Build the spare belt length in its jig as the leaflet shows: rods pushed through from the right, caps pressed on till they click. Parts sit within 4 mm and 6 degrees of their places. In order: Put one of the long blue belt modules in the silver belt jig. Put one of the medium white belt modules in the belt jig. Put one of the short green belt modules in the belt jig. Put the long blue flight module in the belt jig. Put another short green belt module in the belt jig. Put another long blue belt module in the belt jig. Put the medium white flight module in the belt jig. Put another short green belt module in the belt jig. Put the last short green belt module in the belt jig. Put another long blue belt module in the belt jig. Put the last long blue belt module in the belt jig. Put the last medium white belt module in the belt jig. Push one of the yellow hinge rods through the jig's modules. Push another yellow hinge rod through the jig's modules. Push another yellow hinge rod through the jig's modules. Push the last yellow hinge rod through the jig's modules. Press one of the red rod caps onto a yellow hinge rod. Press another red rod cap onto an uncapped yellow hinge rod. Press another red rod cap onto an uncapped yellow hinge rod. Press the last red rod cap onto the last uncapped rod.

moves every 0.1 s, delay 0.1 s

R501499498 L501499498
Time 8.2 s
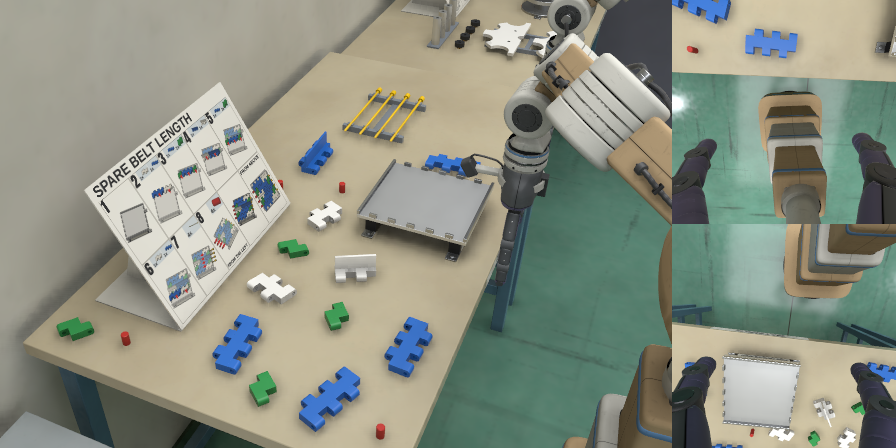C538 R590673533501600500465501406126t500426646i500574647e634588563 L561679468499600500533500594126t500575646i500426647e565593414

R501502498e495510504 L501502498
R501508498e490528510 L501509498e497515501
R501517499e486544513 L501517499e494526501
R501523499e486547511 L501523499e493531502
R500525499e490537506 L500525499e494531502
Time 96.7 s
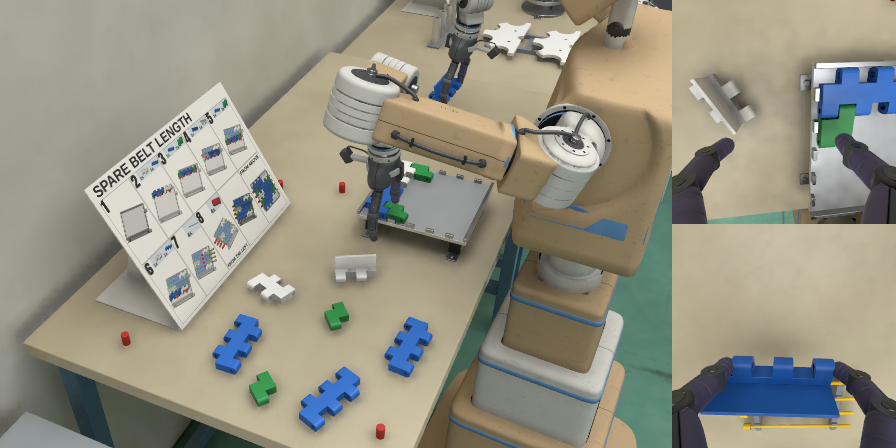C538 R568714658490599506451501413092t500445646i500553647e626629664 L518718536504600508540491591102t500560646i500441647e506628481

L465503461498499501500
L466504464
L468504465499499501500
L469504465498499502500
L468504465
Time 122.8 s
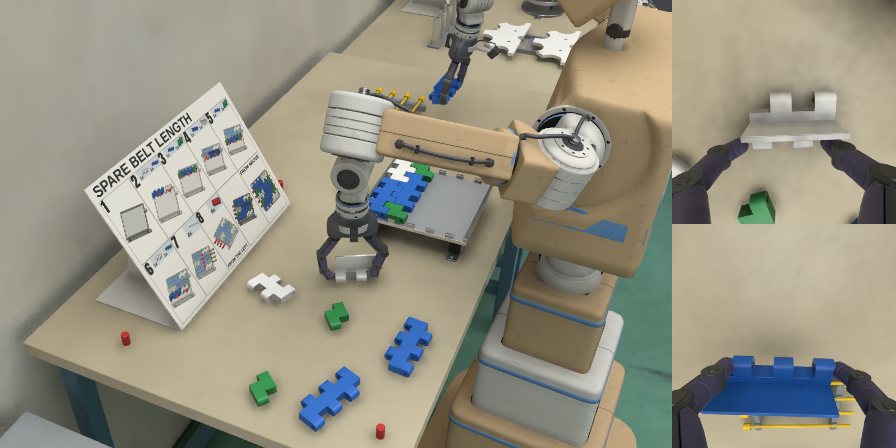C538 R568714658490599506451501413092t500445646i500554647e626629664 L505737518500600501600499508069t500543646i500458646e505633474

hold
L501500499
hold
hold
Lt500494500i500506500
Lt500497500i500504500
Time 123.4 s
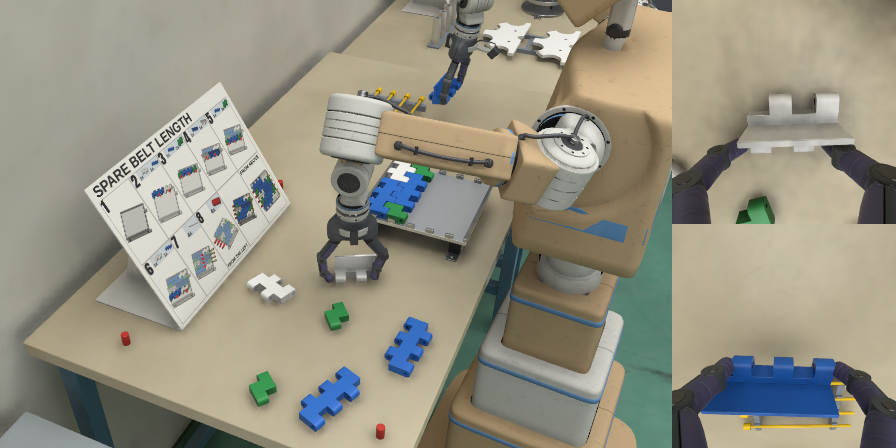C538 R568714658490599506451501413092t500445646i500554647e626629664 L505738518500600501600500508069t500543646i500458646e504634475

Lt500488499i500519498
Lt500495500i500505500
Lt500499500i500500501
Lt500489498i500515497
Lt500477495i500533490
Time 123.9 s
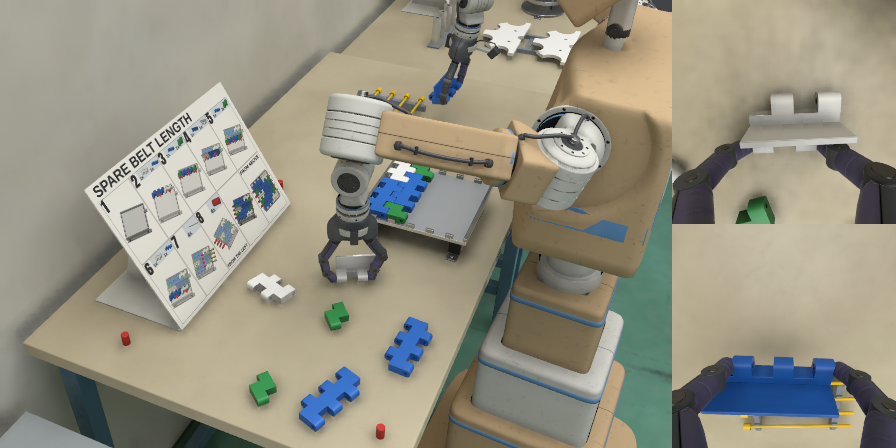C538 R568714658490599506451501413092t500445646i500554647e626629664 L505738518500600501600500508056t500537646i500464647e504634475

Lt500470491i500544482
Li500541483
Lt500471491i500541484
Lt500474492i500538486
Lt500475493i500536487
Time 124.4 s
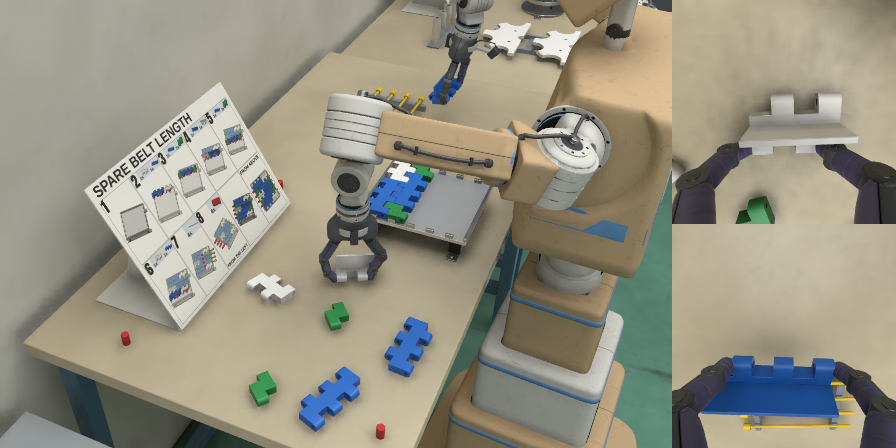C538 R568714658490599506451501413092t500445646i500554647e626629664 L505738518500600501600500508050t500534645i500467646e504634475

Lt500477494i500534489
L500497499t500479495i500532490
L500488499i500531490
L501478499
L505470502500497500500
L510467505500493500500
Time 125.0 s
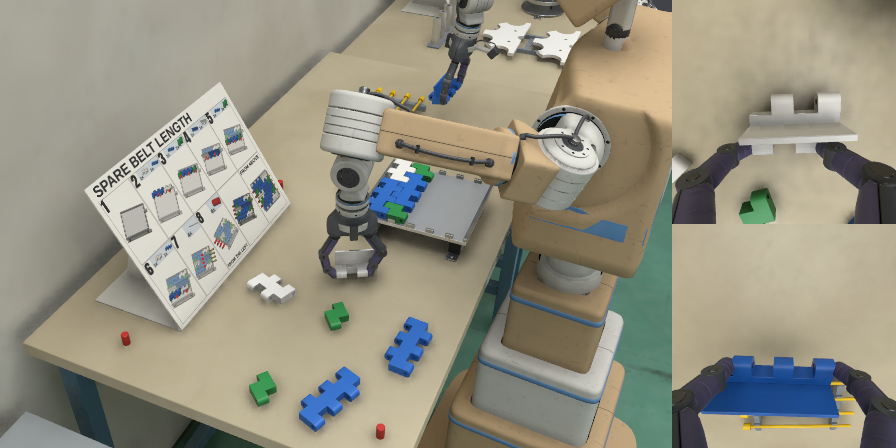C538 R568714658490599506451501413092t500445646i500554647e626629664 L505734518500600501600500508050t500534645i500467646e505631474

L513470508500488500500
L516473511500485500500
L519478514499483500500
L521481516499483500500
L523485516500482500500e506490520
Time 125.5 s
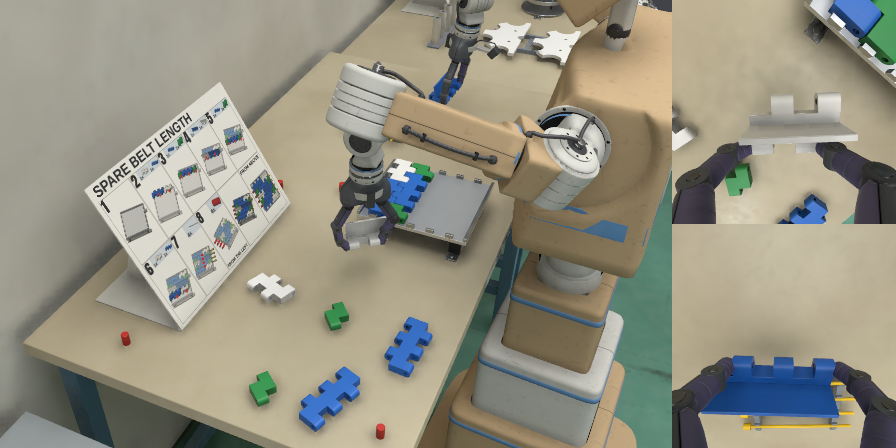C538 R568714658490599506451501413092t500445646i500554647e626629664 L511720523499600501596500529050t500534645i500467646e508622475

L522489516500482500500
L522492516500482500500
L523495516500483500500
L523497517501483500500
L522497517500483500500
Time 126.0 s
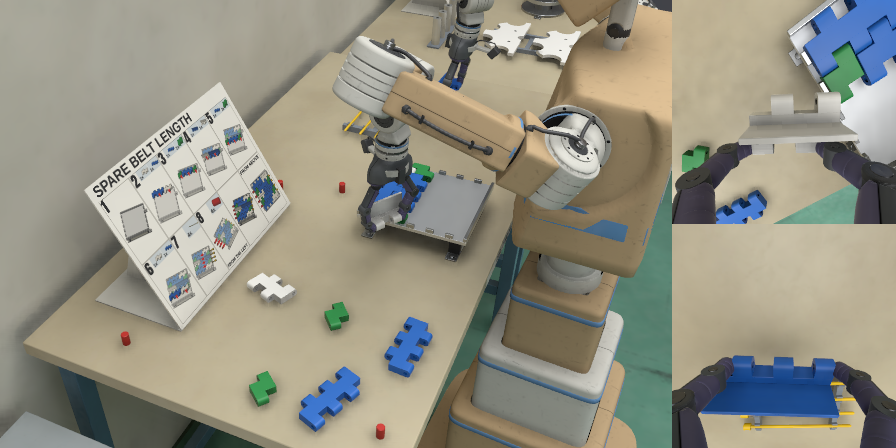C538 R568714659490599506451501413092t500445646i500554647e626629664 L522715532498600500582501557050t500534645i500467646e511619486

L523497518500482500500
L523497518501482499500
L523497518501483499500
L522497517500483500500
L520498516500483500500
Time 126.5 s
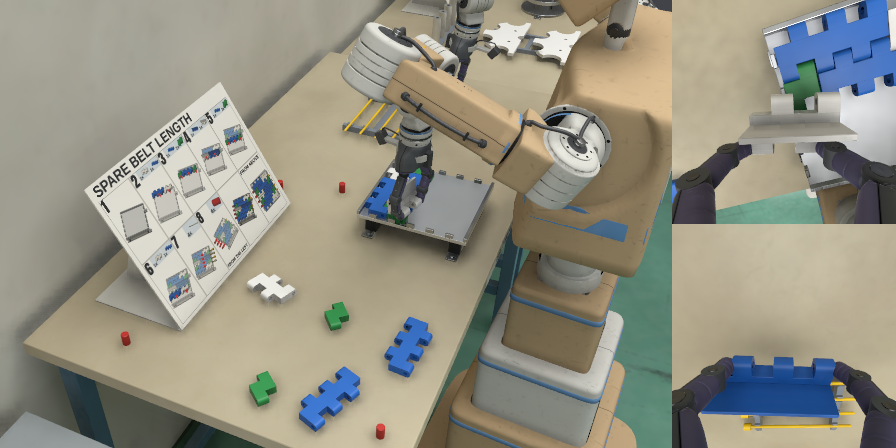C538 R568714659490599506451501413092t500445646i500554647e626629664 L534714542499600500560501580050t500534645i500467646e514619498

L519500513501485500500
L514506508501491500500
L509512504
L504512501500499500500
L501508499
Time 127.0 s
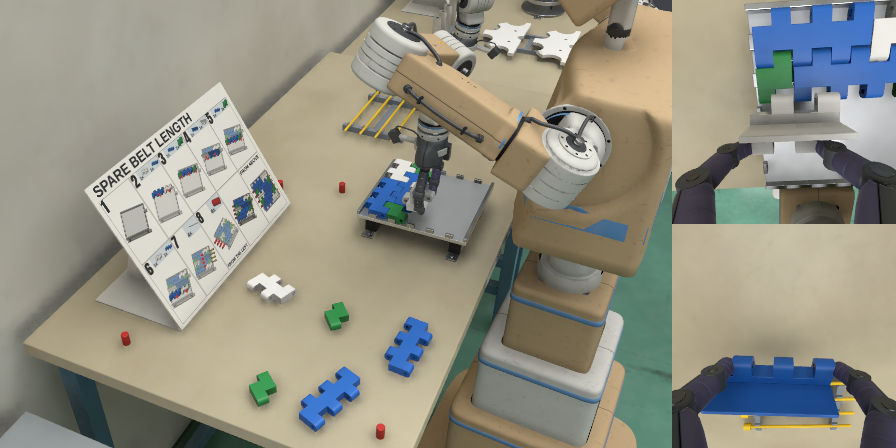C538 R569714659490599506451501413092t500445646i500554647e626629664 L542717549499600500543501590050t500534645i500467646e517622507

hold
L500500498
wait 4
L500499498
hold
hold
hold
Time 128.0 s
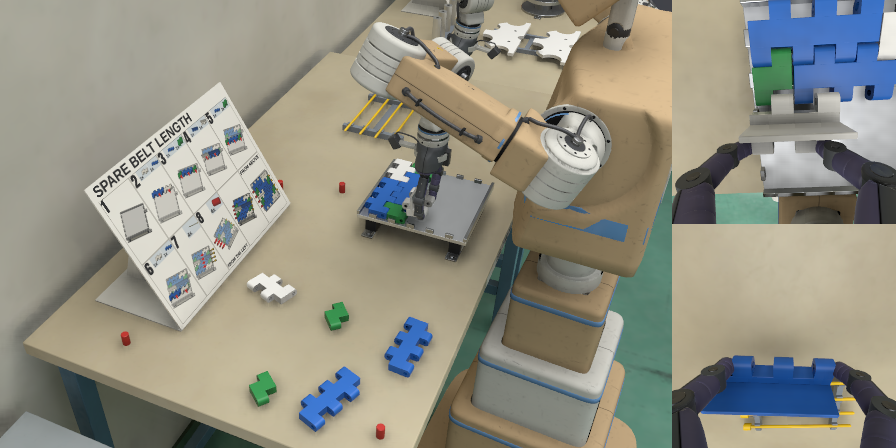C538 R568714659490599506451501413092t500445646i500554647e626629664 L541719549499600500542501591050t500534645i500467646e517624508

L500499499
L501501500500499500500
L502502500
L502502500
L501501499e501499501
L500501498
hold
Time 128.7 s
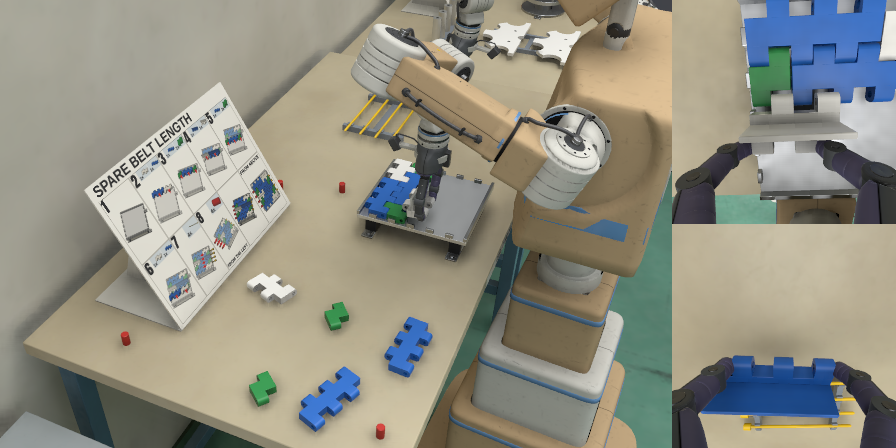C538 R568714659490599506451501413092t500445646i500554647e626629664 L542720549499600499541501591050t500534645i500467646e517625509

hold
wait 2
L501500498
L501501498501499500500
L501503499
L500503499
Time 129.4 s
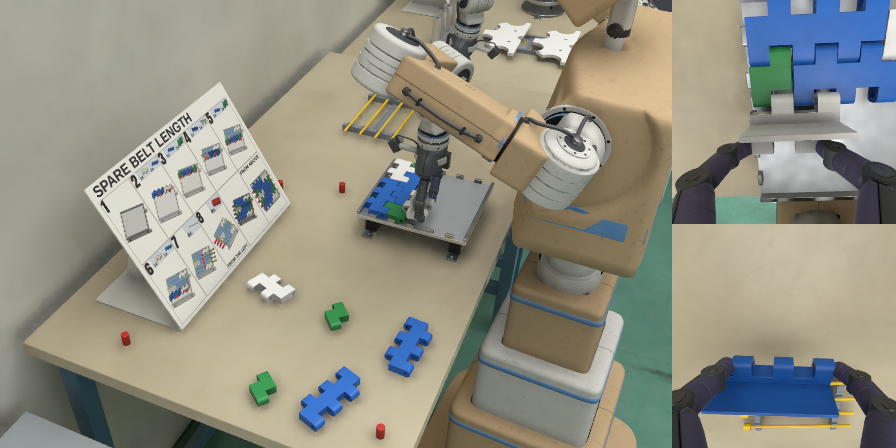C538 R568714659490599506451501413092t500445646i500554647e626629664 L542721549499600500541501591050t500534645i500467646e517625509

L500503499
L501502499
L501503498
L501503498
L501504498
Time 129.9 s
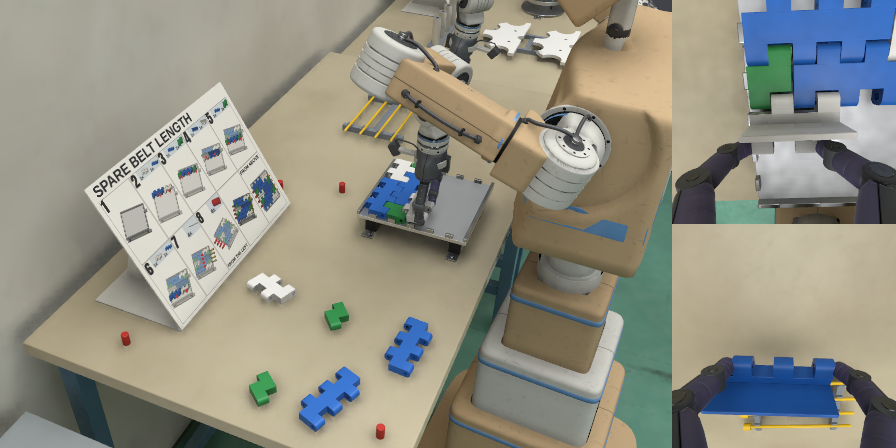C538 R568714659490599506451501413092t500445646i500554647e626629664 L542723549499600500541500591050t500534645i500467646e517626509

L501503498
L500502498
L500502499
hold
L501501499t500480495i500530490
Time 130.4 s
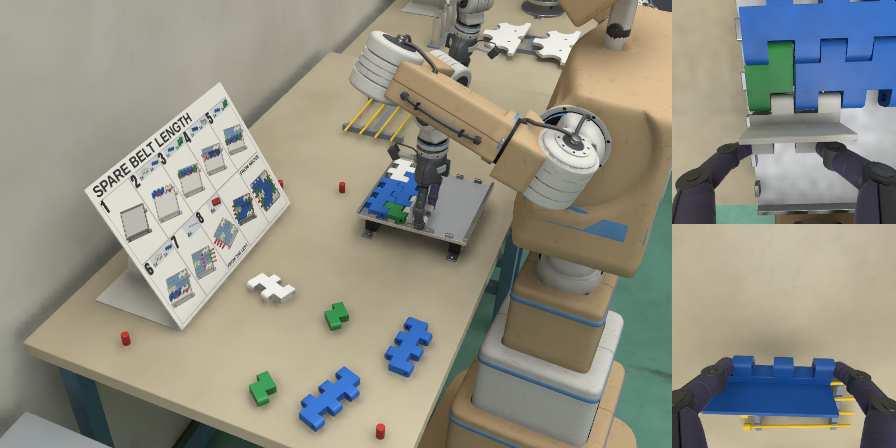C538 R568714659490599506451501413092t500445646i500554647e626629664 L542725549499600500541500591050t500534645i500467646e517628510

hold
hold
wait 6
Lt500488498i500519496
Lt500498500i500503500
Lt500502500i500498500
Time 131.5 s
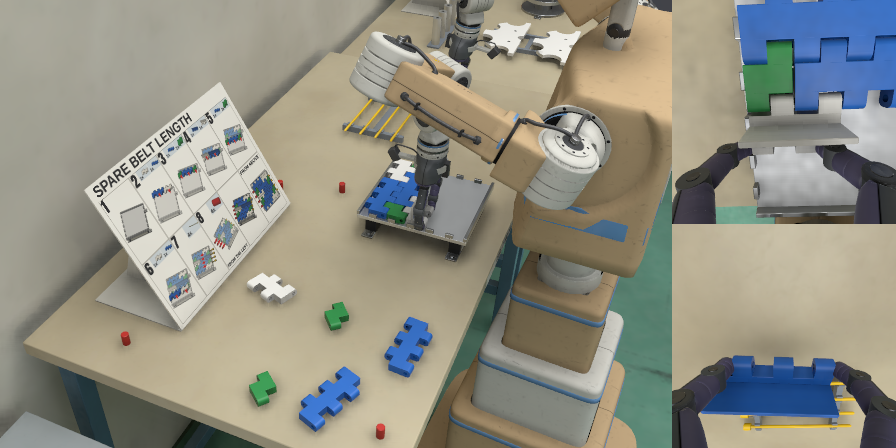C538 R568714659490599506451501413092t500445646i500554647e626629664 L542726549499600500541501591050t500534645i500467646e517628510

Lt500503500i500496500
Lt500504500i500496500
hold
Li500497500
hold
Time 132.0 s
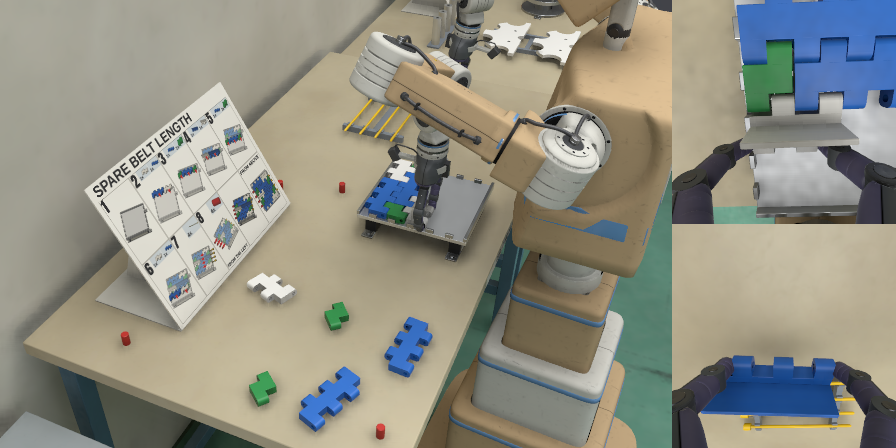C538 R568714659490599506451501413092t500445646i500554647e626629664 L542726549499600500541500591059t500539646i500463646e517628510

Li500499500
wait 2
L500497498t500501499
L500496498
L500495499t500499500i500499500
L501495499t500499501
L501495499
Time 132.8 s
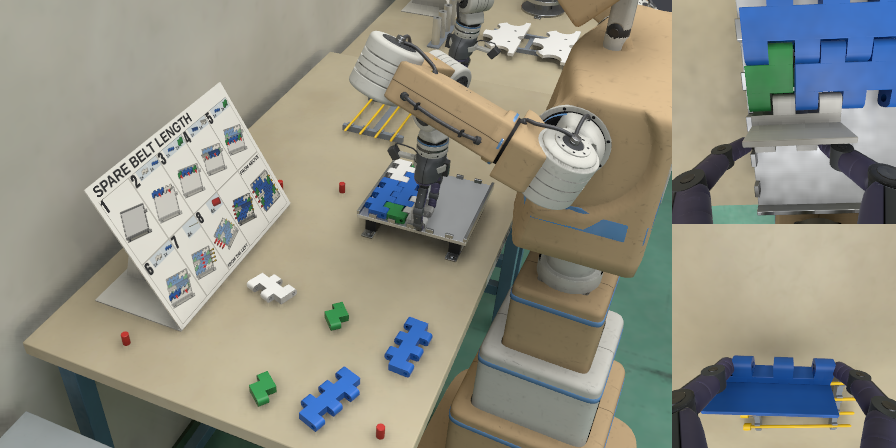C538 R568714659490599506451501413092t500445646i500554647e626629664 L542725549499600500541500591062t500540645i500461646e517628510

L501494499
L501493499
L501491499
L501487499
L500485499
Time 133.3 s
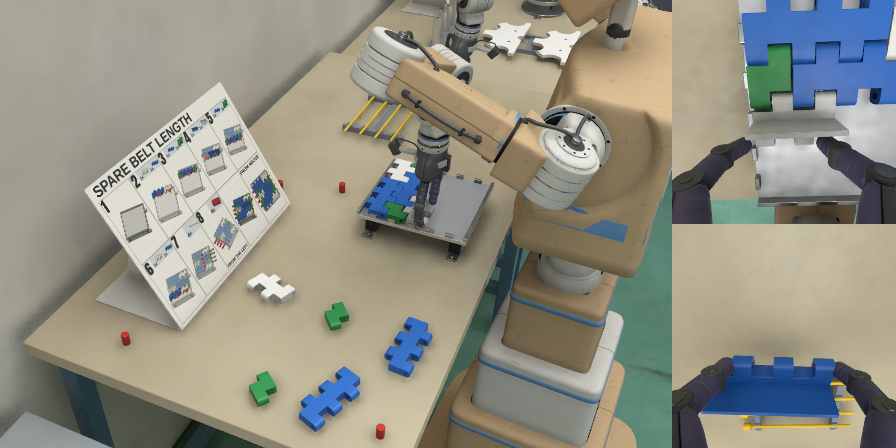C538 R568714659490599506451501413092t500445646i500554647e626629664 L542722549499600500541500591062t500540646i500461646e517626509

L500490499
hold
L501499499
hold
R500498497 L501497497t500494500i500506500
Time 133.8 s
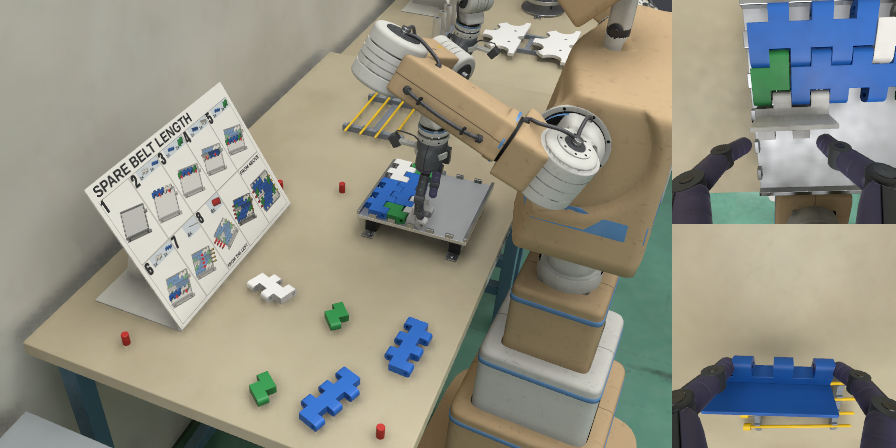C538 R568714659490599506451501413092t500445646i500554647e626629664 L542718550499600500541500591062t500540646i500461646e517623508

R499498489 L499491492t500488500i500512500
R497497479 L495484485500501500500t500488500i500512500
R495496466500499500500 L489482476500504500500t500490500i500511500
R494495458 L484484471500507500500t500492498i500511498
R494496456500499500500e477488488 L480491469500512500500t500497500i500503500
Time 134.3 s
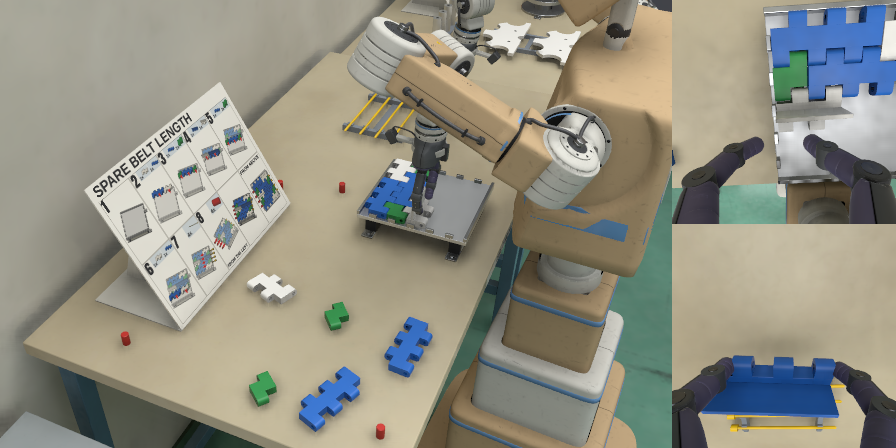C538 R567713649490599507452501413092t500445646i500554647e622628663 L539713543498600501544500590035t500526646i500474646e516620501

R494497457500498500500e475485485 L479498470499516500500t500492498i500511497
R494497456e473488483 L479501470499518500500t500484495i500521492
R493496455499499500500e471492482 L479502470500518500500t500502501i500498501
R493495454499499500500e471493480 L478501469500518500500
R493496454e471494478 L477500468500518500500t500510503
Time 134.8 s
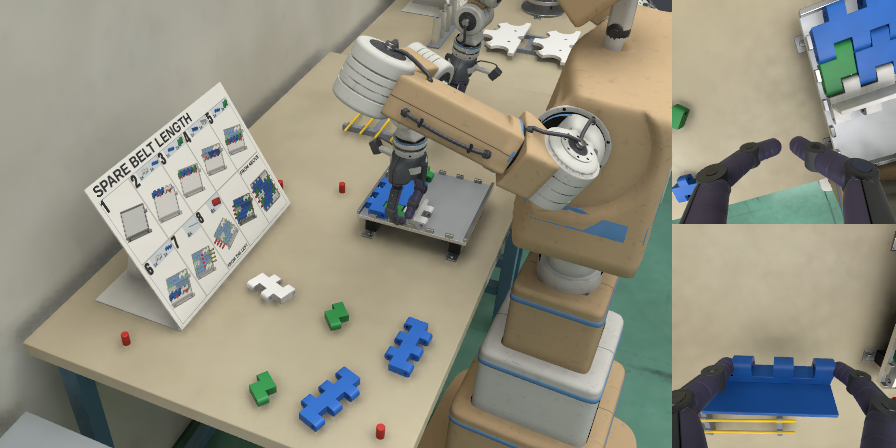C538 R563712627490599506453501412092t500445646i500554647e609622655 L528712528499600501568500574014t500517644i500486644e510618484

R494497455500498500500e471496476 L476501469500518500500
R494496457e473496475 L476501470500517500500
R494495457e474495473 L476503471499516501500
R495495457499499501500e475496472 L476506470499515501500
R495497458e476497471 L476510468500512500500
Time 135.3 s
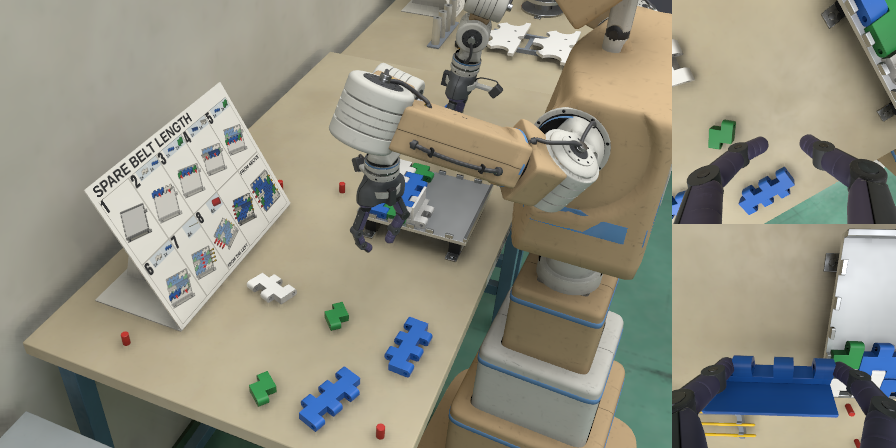C538 R560711606490599507455501411092t500445646i500554647e594619641 L516714513500600501585500552029t500523646i500477646e509621464

R495500457499499500500e477500468 L476513465500509500500
R494502455e476503464 L476515463500508501500
R492503456e478504463 L476515463500507501500
R491503457 L476517464499507501500
R493504461 L478521467499507501500
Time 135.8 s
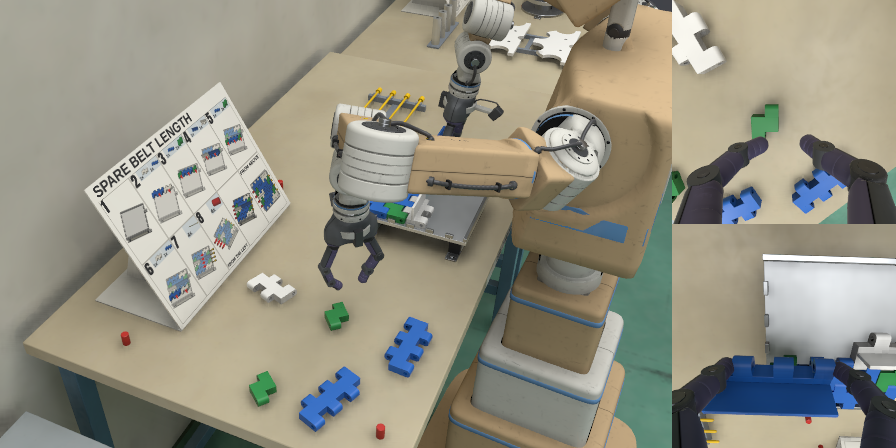C538 R555712581490599506456501410092t500445646i500554647e582619624 L502722493500600502593499536030t500523646i500477646e511628447

R496507474 L486520480
R499512487 L495519491e498517496
R501511497 L500513499
R502507500 L501508501
R502503500
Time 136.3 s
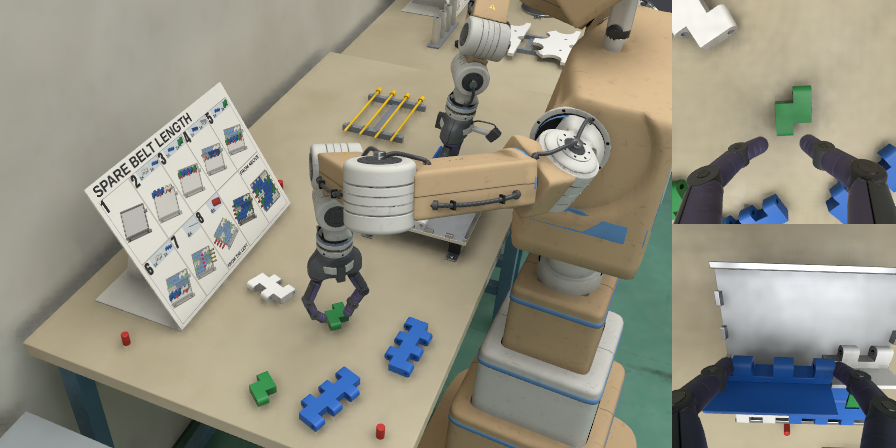C538 R553717571490599505456501410092t500445646i500554647e576623612 L496732486500600501595500531030t500523646i500477646e511636441

L502500500
hold
hold
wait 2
R501498502 L502498501
R500499503 L502497502
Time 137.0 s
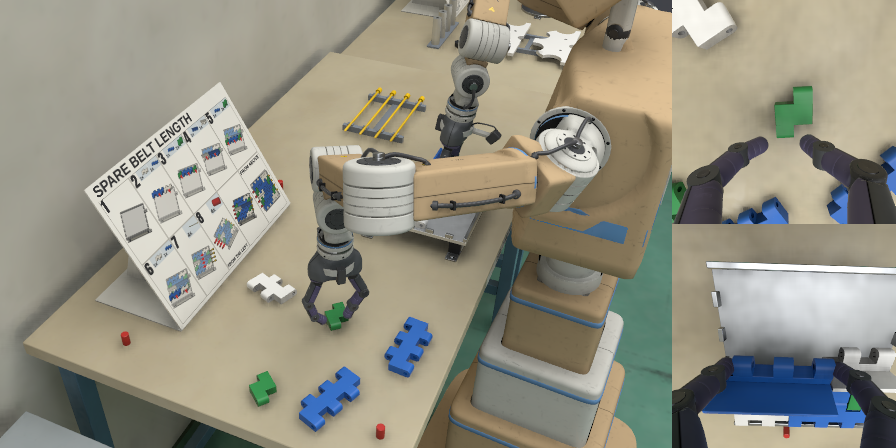C538 R553718571490599505456500410092t500445646i500554647e576624612 L496732486499600501595500531030t500523646i500477646e511637441

L502497503
L502498502
hold
hold
hold
R502499499500499500500
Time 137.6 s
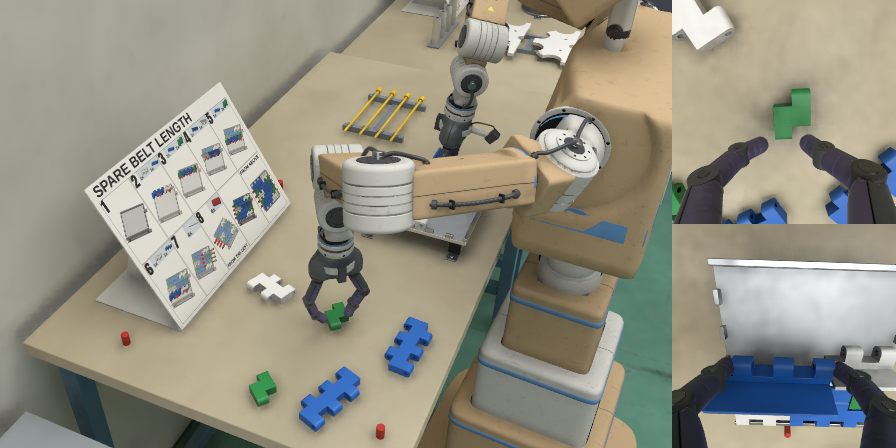C538 R553718572490599505456500410092t500445646i500554647e576624613 L497732486499600501595500531030t500523646i500477646e511636441

R502499498
R502499499500499501500
R502500500
hold
hold
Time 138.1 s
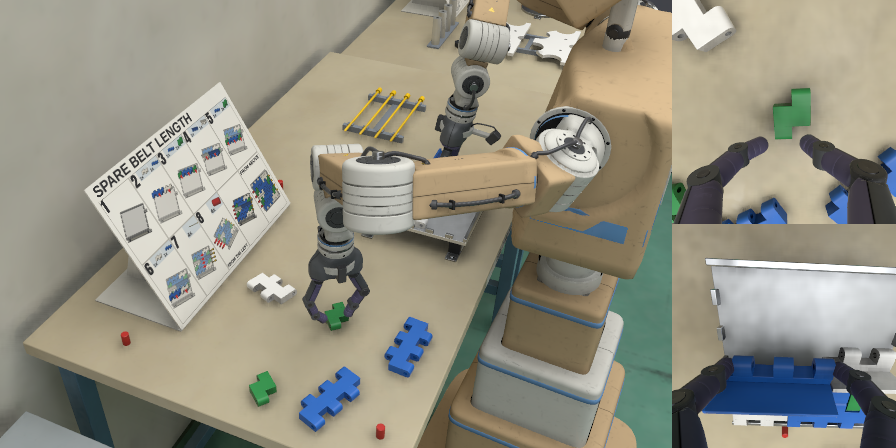C538 R553718571489599505457500410092t500445646i500554647e576624613 L497732486499600501595500531030t500523646i500477646e511636441

hold
hold
R501500500
R500501500
R500502500500501500500
R501502501
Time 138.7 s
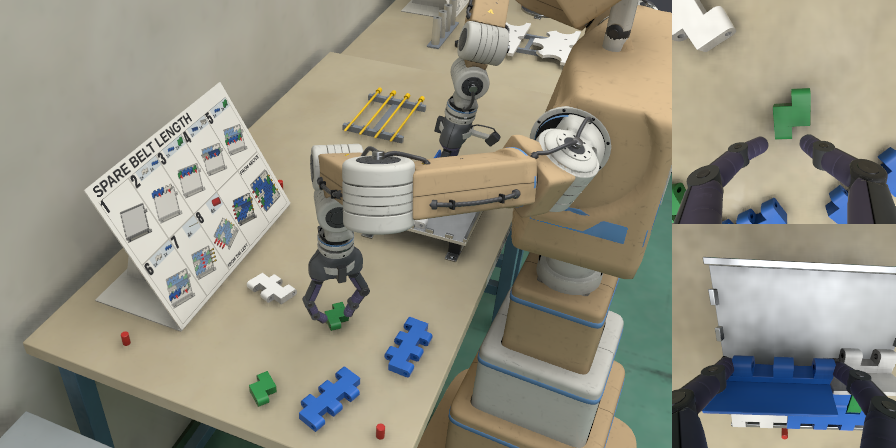C538 R553719571489599505457500410092t500445646i500554647e575625612 L497732486499600501595500531030t500523646i500477646e511636441

R502502501
R502502501
R502502500
hold
hold
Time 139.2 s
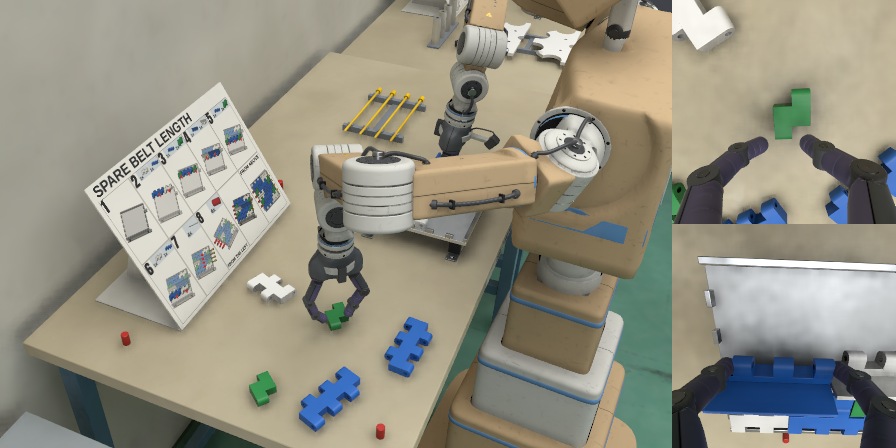C538 R553721571490599505456500410092t500445646i500554647e575626612 L497732486499600501595500531030t500523646i500477646e511636441

R501499500
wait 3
R502499501
R502500501499499500500i500464495
R502502501
R501503501
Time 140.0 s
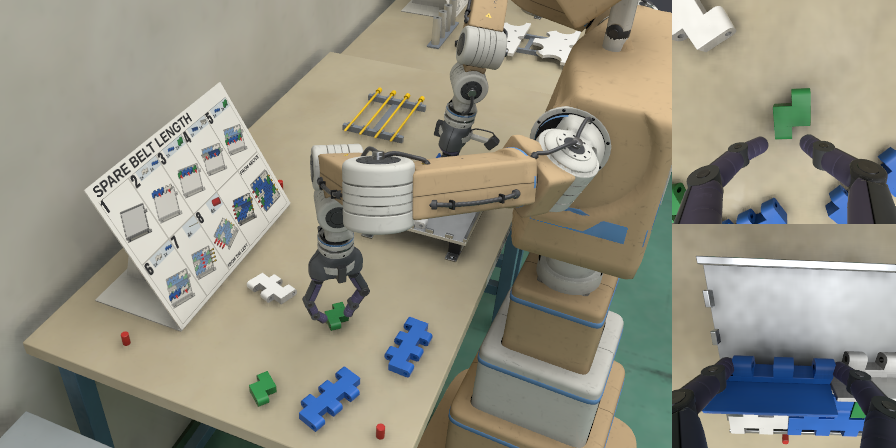C538 R553721571490599505457500410092t500445646i500554647e575626612 L497732486499600501595500531030t500523646i500477646e511636441

R501502501
R502502500t500525499i500465496
R502502500t500524499i500466496
R502503500i500467497
R501502500
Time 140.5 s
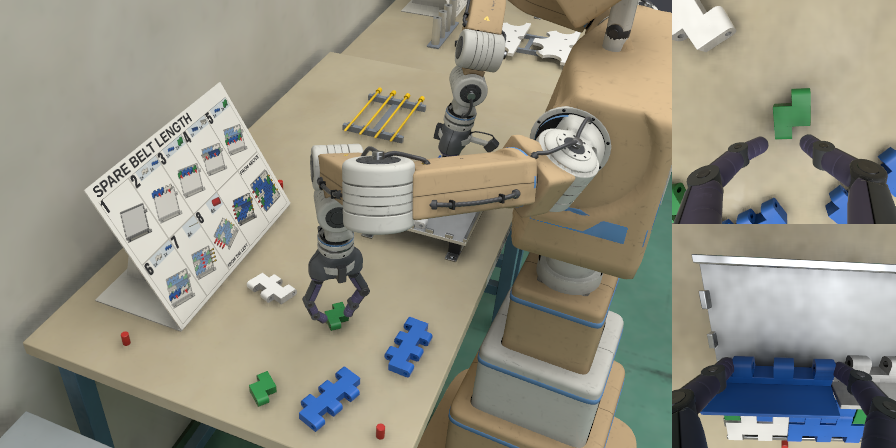C538 R553723571490599504457500410092t500445646i500554646e574628613 L497732486499600501595500531030t500523646i500477646e511636441

R501502500t500523500
R501501500
R502501501
R502501501t500524499i500466496
hold
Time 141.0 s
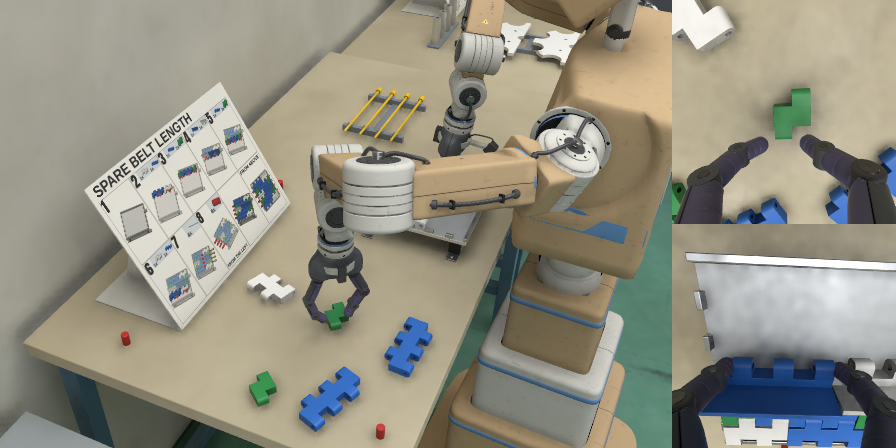C538 R553725571490599505457500410092t500445646i500554646e574629612 L497732486499600501595500531030t500523646i500477646e511636441

hold
hold
R502499500
R503500500500501500500
hold
R502500499
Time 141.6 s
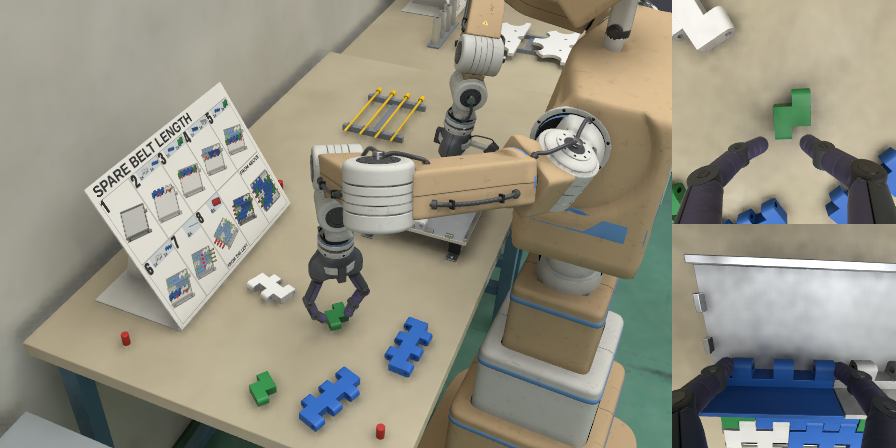C538 R553725571490599505456500410092t500445646i500554646e574629612 L497732486499600501595500531030t500523646i500477646e511636441

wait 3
Ri500467497
hold
hold
R502499500500500500500t500512501i500483500
Rt500499500i500500501
Rt500498500i500502500
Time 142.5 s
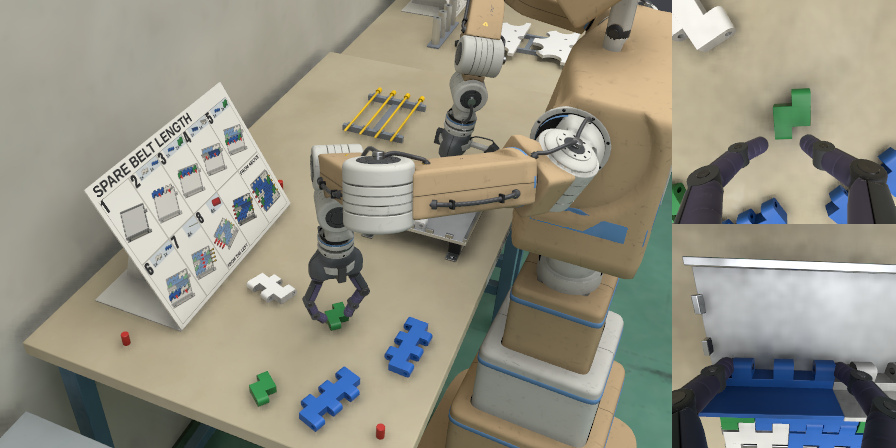C538 R553725571490599505456500410093t500444646i500554646e574630612 L497732486499600501595500531030t500523646i500477646e511636441

R501499501t500496500i500504500
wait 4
Rt500501500
hold
hold
R502498501
R502497501
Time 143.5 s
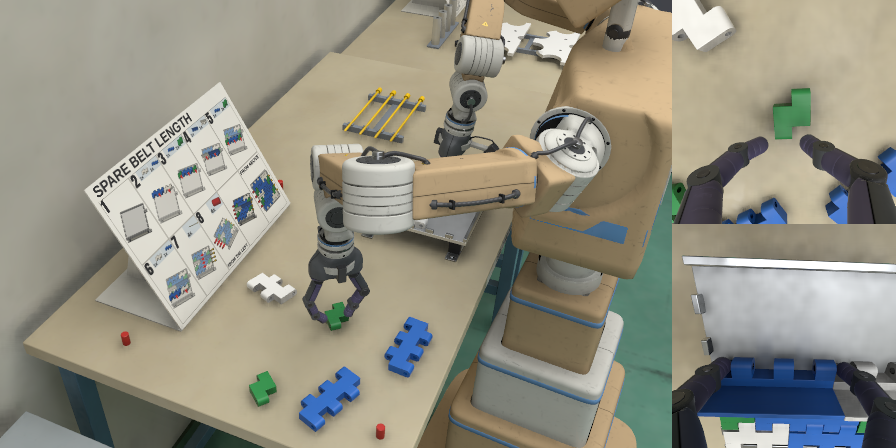C538 R553725571490599505456500410101t500441646i500558646e574630612 L497732486499600501595500531030t500523646i500477646e511636441

R501495501
R501495501
R501494501
R502493501
R501492501
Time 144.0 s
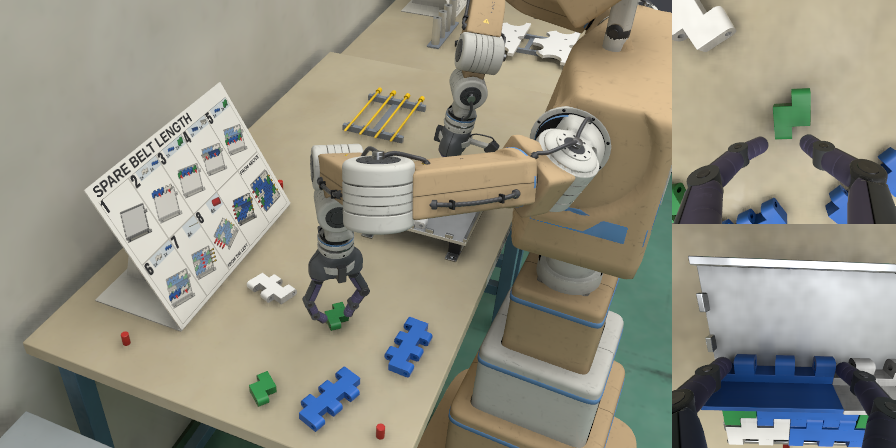C538 R553724571490599505456500410101t500441646i500558646e574628612 L497732486499600501595500531030t500523646i500477646e511636441

R501491501
R501488500
R502486500
R502490500
hold
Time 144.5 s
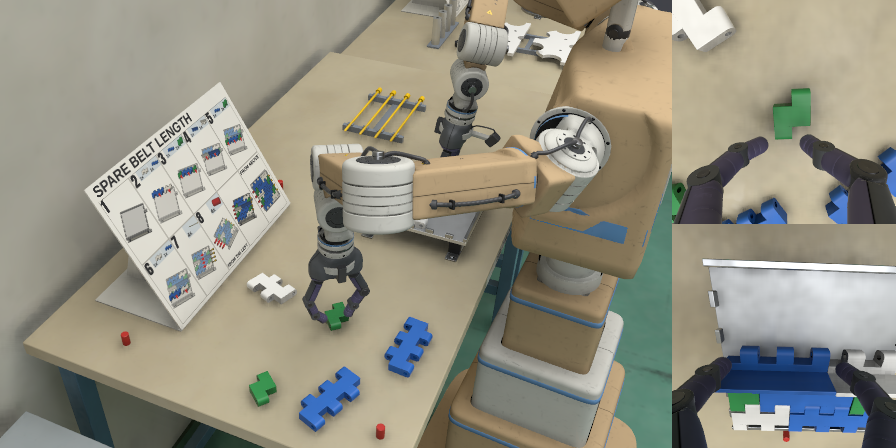C538 R553719571490599505456500410101t500441646i500558646e575625613 L497732486499600501595500531030t500523646i500477646e511636441

hold
hold
L501499500
L501502501
L501504501
L501505502500499500500
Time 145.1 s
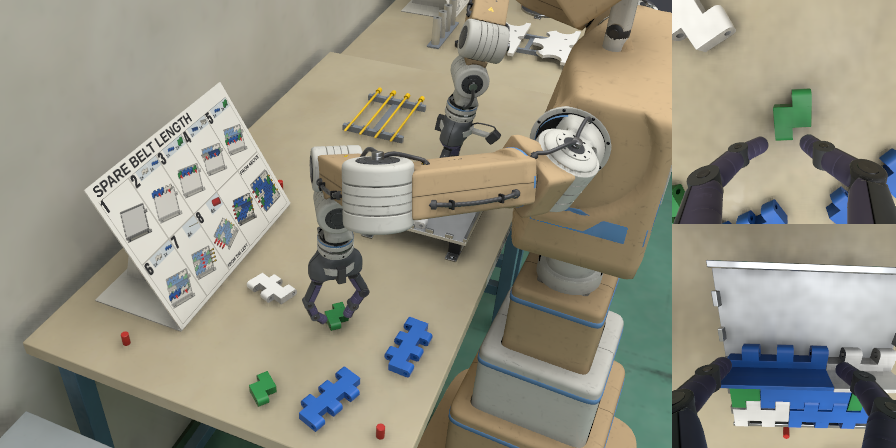C538 R553718571490599505456500410101t500441646i500558646e576625613 L496733486499600501595500531030t500523646i500477646e511637441

L501505501
L501505500500500500500
L501504500
L501504501
L501504501
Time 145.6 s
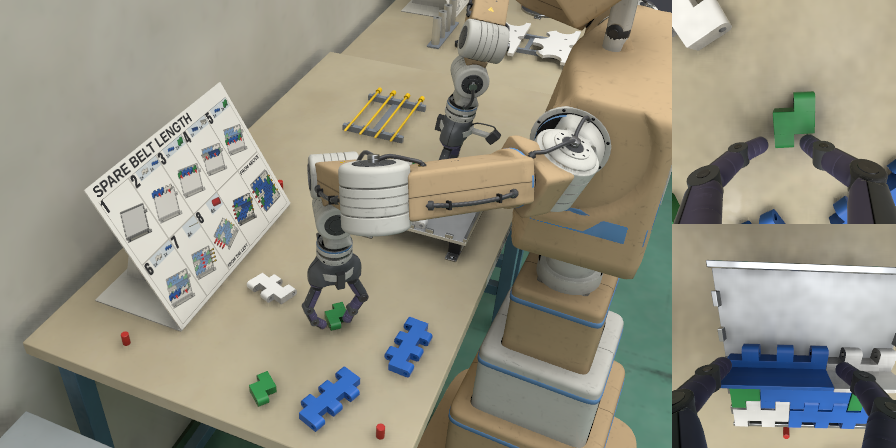C538 R553718571490599505456500410101t500441646i500558646e576625613 L496736487500600501595500532030t500523646i500477646e510638443

L501504500
L501502500
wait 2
Lt500497500i500503500
Lt500493500i500507500
Lt500491497i500514496
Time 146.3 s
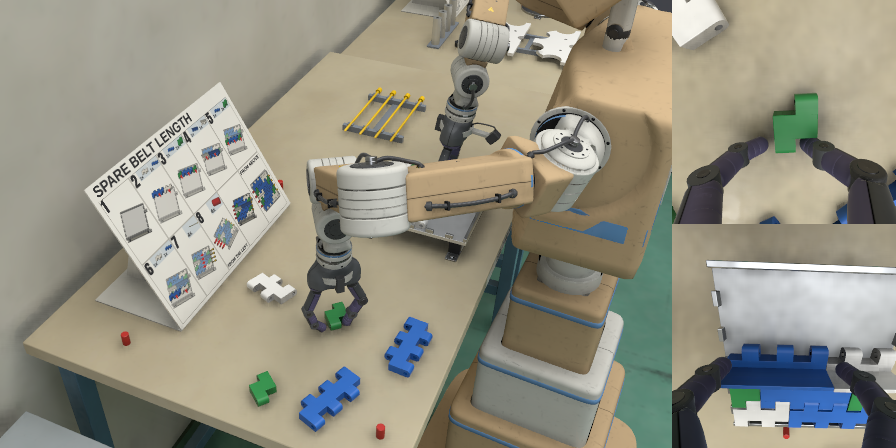C538 R553718571490599505456500410101t500441646i500558646e576625613 L496738487500600501595500532029t500523646i500477646e509640443

Lt500481492i500528488
Lt500473486i500538477
Li500534480
hold
hold
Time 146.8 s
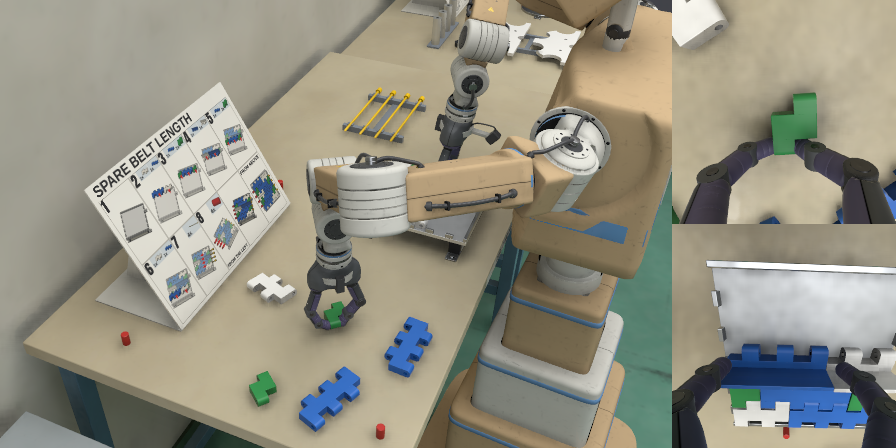C538 R553718571490599505456500410101t500441646i500558646e576625613 L496738487500600501595500532010t500514644i500487644e509640443

R504487503t500509500i500490500e505489502 L501489500
R506476507t500512500i500488500 L502478501
R508472516500497500500i500488500 L506468506500498500500
R509478523500493500500t500506499i500488500 L509465512500496500500
R507485528500488499500t500503500i500488500 L512467519500491500500
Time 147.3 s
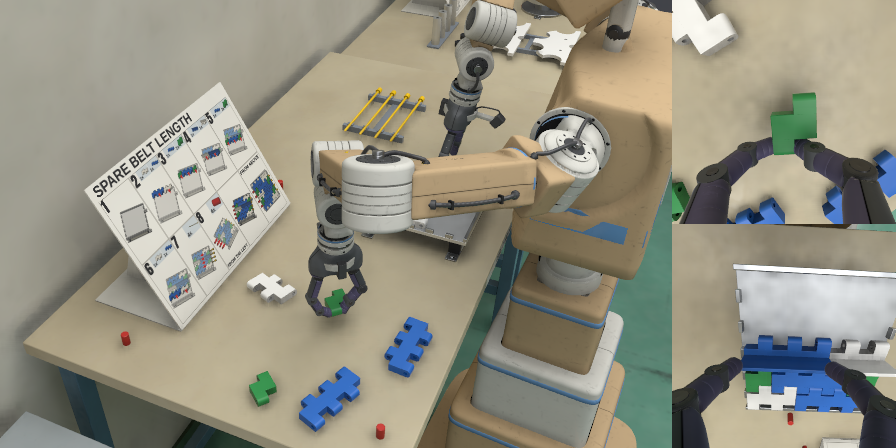C538 R555710576490599505459500409078t500452646i500547646e579619617 L497729488500600501594500533010t500514644i500487644e511636442

R505492528501485498500t500504500i500488500 L515471525499486500500
R503496528501484498500t500507500i500488500 L517475527499484499500
R504497529501483498500t500508500i500488500 L519477528500483499500
R504499531501483498500t500511500i500488500 L523481529500483500500
R504499531501483498500t500512500i500489500 L526485531500483500500e498481531
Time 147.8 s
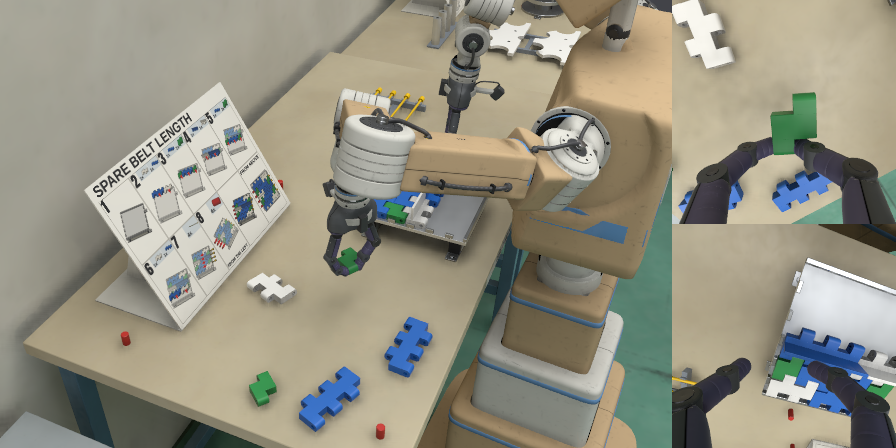C538 R557707590491600503486502401051t500461646i500529647e587616630 L505716501499600501583500556010t500514644i500487644e509628450

R504499532500484499500t500512500i500495500 L528490532500484499500e498483535
R504497533500483499500t500512500i500496500 L528494533500484499500e498489536
R504497533501483498500t500506498i500489497e518498519 L528496533501483500500e498494537
R504498531501483498500t500504500i500499500e516498515 L528497532501483500500
R502497531501483499500t500507498i500490497 L529496531501483500500
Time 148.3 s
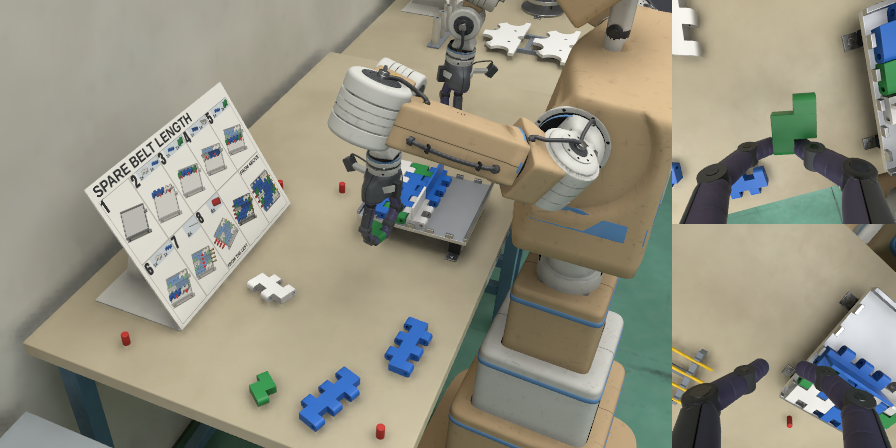C538 R558706607494600501516502401022t500478645i500516645e596617642 L518712518499600501563500578010t500514644i500487644e508621467

R502497531501483499500t500515495i500482492 L529496529500484499500
R500498534501483499500t500500501i500504501 L522496524500487499500
R499499536501483498500 L515498516500491500500
R497499538501483498500 L509499508
R495499537501483499500 L504499502501499500500
